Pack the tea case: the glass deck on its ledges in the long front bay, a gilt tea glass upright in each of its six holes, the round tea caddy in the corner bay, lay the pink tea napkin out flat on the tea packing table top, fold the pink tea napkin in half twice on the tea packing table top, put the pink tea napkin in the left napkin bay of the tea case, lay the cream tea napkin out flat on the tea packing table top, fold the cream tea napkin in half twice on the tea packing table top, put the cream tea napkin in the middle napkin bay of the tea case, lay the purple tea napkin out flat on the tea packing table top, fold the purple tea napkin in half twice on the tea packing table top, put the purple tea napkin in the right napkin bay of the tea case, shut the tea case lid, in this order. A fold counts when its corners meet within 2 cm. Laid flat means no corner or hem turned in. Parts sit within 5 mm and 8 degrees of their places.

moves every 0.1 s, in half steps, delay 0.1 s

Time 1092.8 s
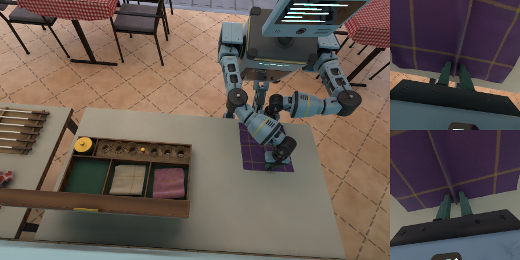C560 R616758342501599490600499494021e565698406 L618758405500600495400500505021e691685397

hold
R500506500500500500494 L500506498500500500494
hold
L502506500
hold
R498506498500500500495 L502504500500500500494
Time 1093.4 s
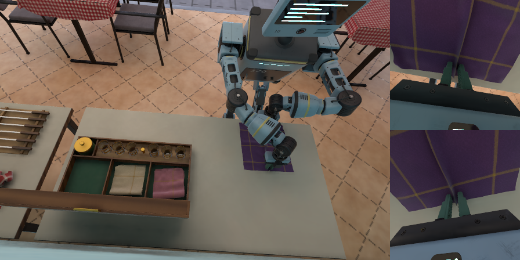C560 R616758342501599489600499495015e565698406 L617758405500600494400500506015e691685397

hold
R498506500500500500496 L502506498500500498497
hold
R500506500502500500495 L502506500500500500495
hold
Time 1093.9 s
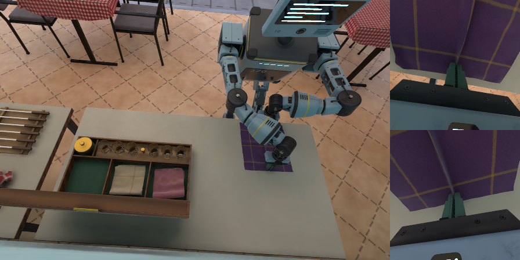C560 R616758342501599490600499495002e565698406 L617758405500600494400500506002e692685397

hold
hold
L502504500
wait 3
R500502500 L500502500
R500496500500502500500 L500496500
R500486498 L500484500
R500474498 L500472500
R500466500 L502464502
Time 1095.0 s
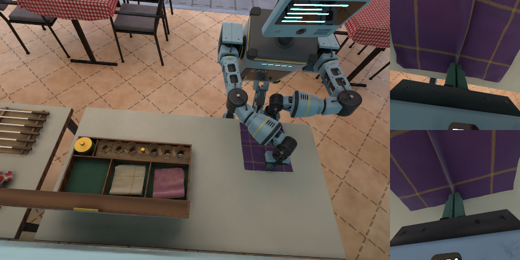C560 R616756342500599490600499494002e565697405 L617756405500600494400500506002e692683397

R500462500 L504462502
R500460500 L504460500
R500462500 L504460500502500498500
R502464500 L506462499
R506462499 L508462499
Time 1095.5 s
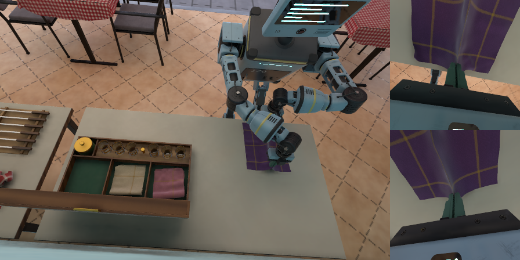C560 R616746342500599490600499494002e564692405 L618745405500600495400501506002e694678398

R508464499 L510464501e514474503
R508464499e506480501 L512464501e515472507
R510464499498502500500e508474501 L514464499
R512460497 L512462497
R512468501 L514466499
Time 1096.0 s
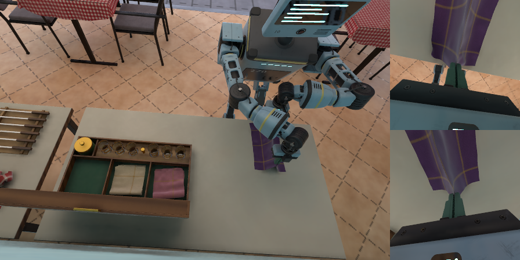C560 R618736342501599489600499493002e566687405 L621735405500600495400501506002e697672399

R512462499 L516464499
R514464499 L518466498
R518470498 L522468498
R524476498 L528474498
R530480499 L532480497
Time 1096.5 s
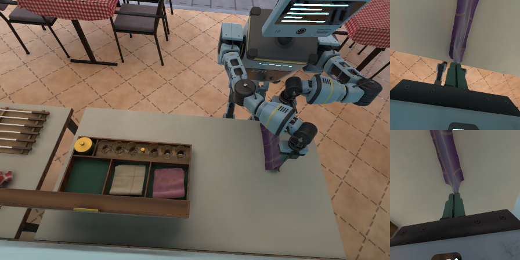C560 R622726341501599489600499493002e574681406 L627725405500600495400501506002e704667401

R530486499 L532486497
R526488498 L528488498
R516492497 L520494498
R508496499 L512496499
R502500500
